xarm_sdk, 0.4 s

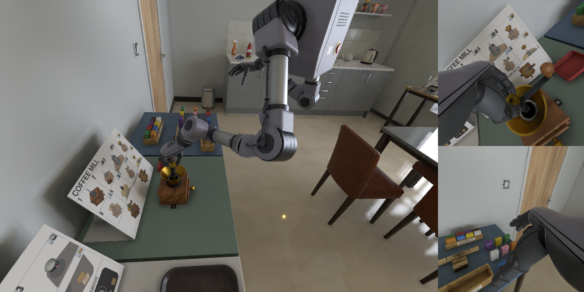R 441 -205 409, 29 49 -82, 96 -12 27, 96, tips 15 -12 123, 26 105 124, 5 106 125, -16 106 122, -40 102 103. L 286 443 193, -1 0 -100, -78 -62 0, 21, tips 17 -28 124, 22 -63 124, 5 -65 125, -12 -40 58, -27 -38 54. Base. Camera -267 833 759, 50 -65 -57, -76 -65 6
right.set_servo_cartesian([441.1, -205.4, 409.3, 162.0, -30.5, 92.0])
right.set_gripper_position(850)
right.move_thumb(15.0, -12.0, 123.1)
right.move_index(25.9, 105.4, 124.4)
right.move_middle(5.0, 106.2, 125.3)
right.move_ring(-16.1, 106.2, 121.7)
right.move_little(-39.7, 102.0, 103.2)
left.set_servo_cartesian([285.9, 442.9, 193.2, 179.9, 0.4, -51.7])
left.set_gripper_position(187)
left.move_thumb(16.5, -27.8, 123.7)
left.move_index(21.9, -63.1, 124.1)
left.move_middle(5.0, -64.6, 124.8)
left.move_ring(-11.5, -40.5, 58.4)
left.move_little(-27.2, -37.8, 53.6)
base.move(0.0, 0.0, 0.0)

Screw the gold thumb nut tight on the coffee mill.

right.set_servo_cartesian([441.6, -204.6, 409.4, 161.9, -30.5, 92.0])
left.set_servo_cartesian([283.9, 444.0, 193.5, 180.0, -0.1, -99.3])
left.set_gripper_position(56)
left.move_thumb(14.6, -39.7, 120.0)
left.move_index(22.0, -60.6, 123.4)
left.move_middle(5.0, -56.9, 122.3)
left.move_ring(-11.6, -42.2, 56.1)
left.move_little(-27.2, -38.8, 51.6)
